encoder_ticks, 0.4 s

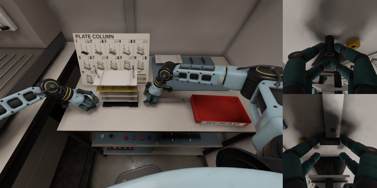R joints 74 50 -95 99 -94 57 62, 489 -147 22, 9 33 -94, -97 26 0, 42, tips 19 -28 131, 19 30 131, -19 28 131, -19 -29 131. L joints 75 51 -97 88 -67 49 30, 519 147 37, 8 -57 -82, 99 14 0, 13, tips 18 14 131, 19 -15 131, -19 -6 128, -19 7 128. Torso joints 763. Base. Camera 125 -17 575, 58 -14 -80, -24 -97 0
2893,2616,967,3169,982,2694,2752,42,19,-28,131,19,30,131,-19,28,131,-19,-29,131,2906,2626,944,3044,1282,2603,2394,13,18,14,131,19,-15,131,-19,-6,128,-19,7,128,763,0,0,2048

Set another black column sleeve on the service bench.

2892,2617,967,3169,981,2692,2752,15,19,-17,128,19,10,126,-19,12,127,-19,-11,126,2907,2625,944,3044,1282,2603,2395,29,18,23,131,19,-25,131,-19,-18,130,-19,19,130,763,0,0,2048
